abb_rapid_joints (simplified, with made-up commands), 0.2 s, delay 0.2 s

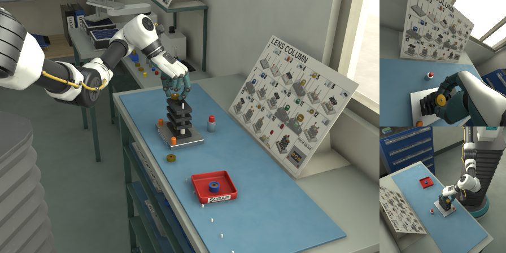R joints 48 -4 50 -40 -100 89, 590 -300 1009, 0 0 -100, -5 -100 0, 27, tips 13 25 124, 25 67 126, 5 66 125, -10 42 57, -22 42 51. Torso joints 459. Base. Camera -526 -709 1593, 82 27 -51, 31 -95 1
MoveAbsJ [48.2,-4.0,50.4,-40.3,-99.7,89.1], v10, fine, tool0;
g_MoveTo 26.7;
Set_thumb [13.0,24.7,124.1];
Set_index [24.7,66.9,125.5];
Set_middle [5.4,65.9,124.6];
Set_ring [-9.7,41.9,56.5];
Set_little [-21.8,41.8,50.6];
Set_torso [459.1];
Set_base [0.0,0.0,0.0];

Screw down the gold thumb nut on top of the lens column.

MoveAbsJ [33.8,0.3,79.2,-23.2,-84.0,37.6], v600, fine, tool0;
g_MoveTo 33.7;
Set_thumb [14.5,22.1,124.2];
Set_index [24.2,71.3,125.5];
Set_middle [6.4,71.2,125.6];
Set_ring [-9.7,39.9,64.0];
Set_little [-21.4,39.6,56.5];
Set_base [-0.1,0.0,0.0];
